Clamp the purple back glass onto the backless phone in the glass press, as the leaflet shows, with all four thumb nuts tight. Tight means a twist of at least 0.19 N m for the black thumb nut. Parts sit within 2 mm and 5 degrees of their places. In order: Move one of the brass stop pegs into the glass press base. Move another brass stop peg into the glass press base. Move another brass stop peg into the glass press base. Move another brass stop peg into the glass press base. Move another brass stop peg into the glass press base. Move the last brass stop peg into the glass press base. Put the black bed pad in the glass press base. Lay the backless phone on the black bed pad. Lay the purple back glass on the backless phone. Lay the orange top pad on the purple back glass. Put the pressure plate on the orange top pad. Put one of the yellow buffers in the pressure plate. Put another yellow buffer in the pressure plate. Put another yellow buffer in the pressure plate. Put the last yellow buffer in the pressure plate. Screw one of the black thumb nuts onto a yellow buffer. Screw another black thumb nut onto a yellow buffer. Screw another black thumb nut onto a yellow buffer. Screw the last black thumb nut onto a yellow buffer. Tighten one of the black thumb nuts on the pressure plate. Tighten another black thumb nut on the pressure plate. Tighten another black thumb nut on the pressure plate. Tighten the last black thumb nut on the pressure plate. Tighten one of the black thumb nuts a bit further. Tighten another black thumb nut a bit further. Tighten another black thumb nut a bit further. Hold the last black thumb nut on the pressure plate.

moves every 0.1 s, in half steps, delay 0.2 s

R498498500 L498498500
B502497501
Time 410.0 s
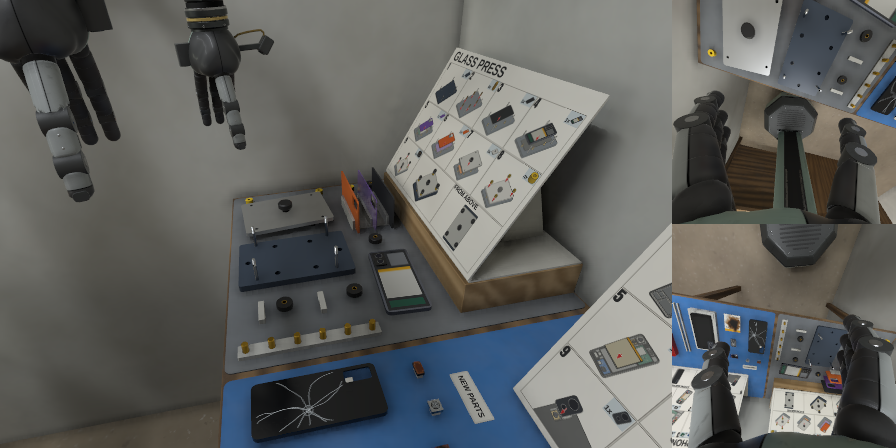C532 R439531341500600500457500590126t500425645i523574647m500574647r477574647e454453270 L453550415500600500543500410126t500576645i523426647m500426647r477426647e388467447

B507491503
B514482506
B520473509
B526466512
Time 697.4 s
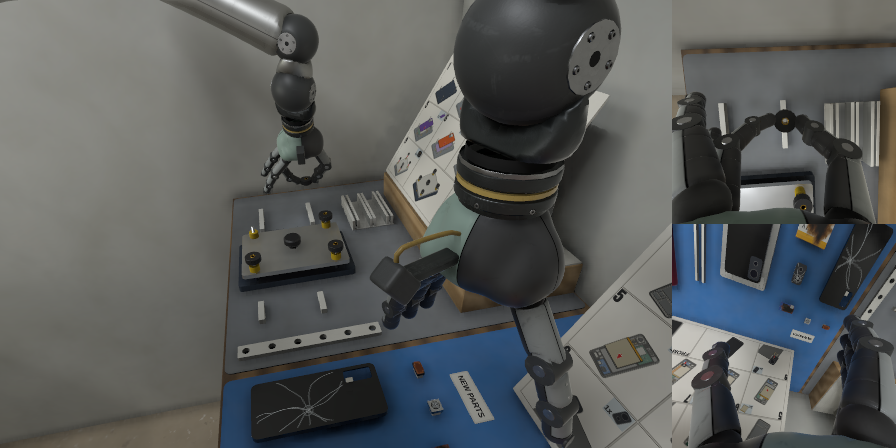C532 R525567308500600500443500582126t500425645i523574647m500574647r477574647e542463243 L477592450499591541600500504020t500521645i523411640m500483646r477416643e418489439

L427502384500538500500i500504502e485502503
L429500386500538502500r500503501e504504501
L443502407500532502500e519502496
L465510443498518502500t500490497i500502501m500515495r500502501e519502496
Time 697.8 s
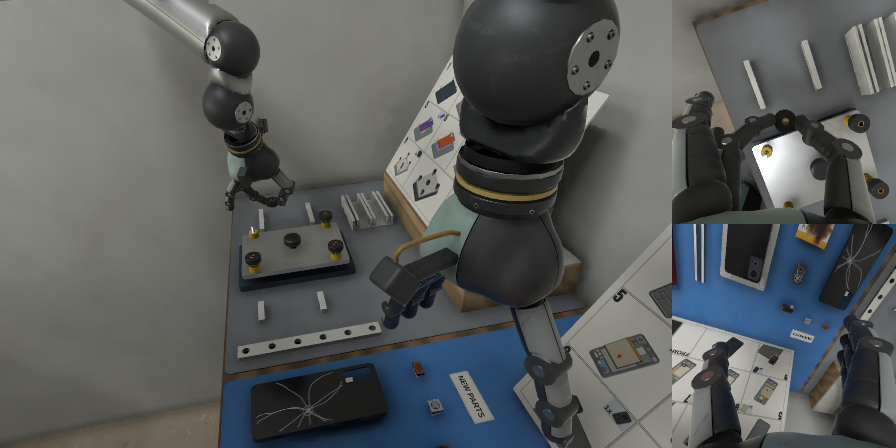C532 R525567308500600500443500582126t500425645i523574647m500574647r477574647e542463243 L463592428510591540598499478020t500521645i523417643m500483646r477419644e410489441

L484510478498506502500t500491497i500502501m500513495
L493506492500502500500t500493498m500511496
Lt500495498i500501500m500508497r500499500
L498498498500500500500i500498499r500497498
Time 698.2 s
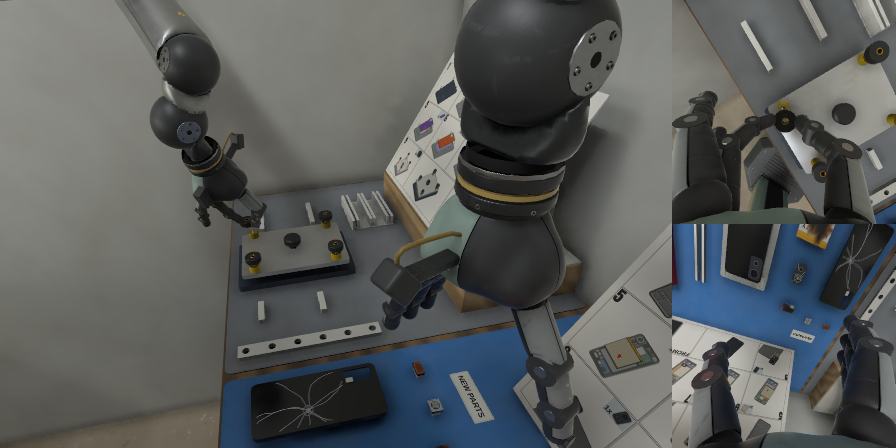C532 R525567308500600500443500582126t500425645i523574647m500574647r477574647e542463243 L453593411517591537592500460020t500521645i523420644m500483647r477422645e413489440

Li500497498m500509497r500496498
L500498500i500496498r500496498
hold
hold
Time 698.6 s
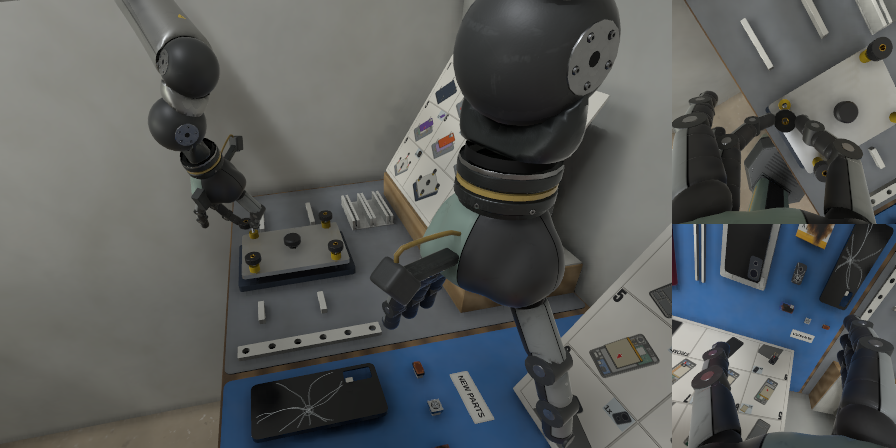C532 R525567308500600500443500582126t500425645i523574647m500574647r477574647e542463243 L453593411517591537591500459021t500522645i523420644m500483647r477420644e413490440

hold
L501500504t500494499i500498499r500499499
L502502509
L502502511
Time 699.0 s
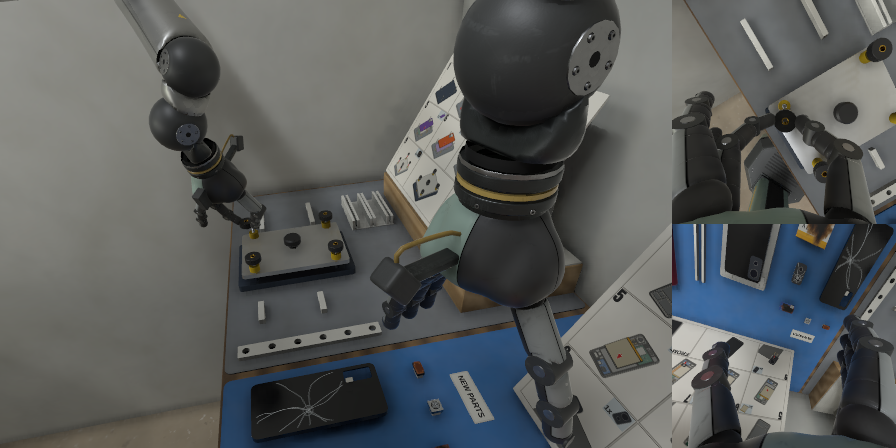C532 R525567308500600500443500582126t500425645i523574647m500574647r477574647e542463243 L453593411517591537591500459021t500522645i523417643m500483647r477417643e413490440

L502502509
L502502509
L501502506
L501504506
